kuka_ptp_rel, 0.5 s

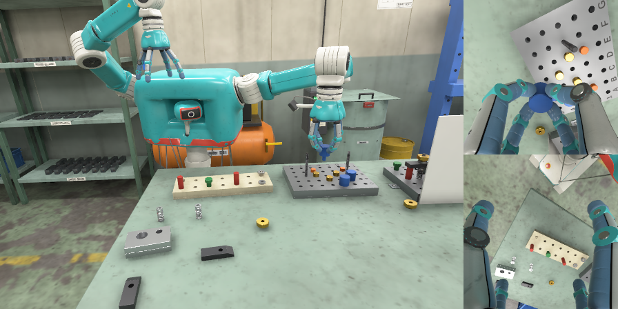R joints 121 21 -53 73 113 -115 -1, 352 39 322, 0 0 -100, 0 100 0, 126, tips 0 -73 123, 72 0 123, 0 72 123, -72 0 123. L joints 73 94 -58 88 -78 98 -132, 435 529 140, 0 0 -100, -83 -56 0, 21, tips 0 16 123, 16 0 123, 0 -18 123, -18 0 123. Torso joints 358. Base. Camera 1156 452 395, -91 -22 -36, -22 97 -4

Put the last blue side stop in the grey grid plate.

L: PTP_REL {A1 -3.15, A2 0.58, A3 -5.83, A4 2.92, A5 -0.35, A6 -9.14, A7 0.22}
L: GRIP(6.3)
L: SET_middle({middle_x 0.0, middle_y 0.0, middle_z -1.0})
L: SET_ring({ring_x -0.9, ring_y 0.0, ring_z 0.0})
